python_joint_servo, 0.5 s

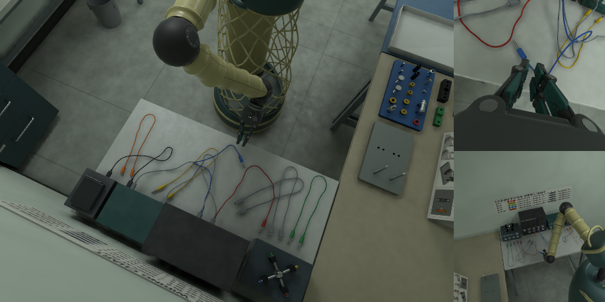R joints 104 37 25 126 32 78 156, 603 -346 53, 51 -49 -71, -69 -72 0, 14. Torso joints 832. Base. Camera 983 -580 1175, -30 13 -95, 34 94 2
arm.servo_j([1.818, 0.647, 0.434, 2.199, 0.559, 1.365, 2.722])
arm.gripper.move(0.014)
torso.move(0.832)
base.move(0.000, 0.000, 0.000)

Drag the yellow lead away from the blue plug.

arm.servo_j([1.902, 0.699, 0.425, 2.256, 0.613, 1.384, 2.699])
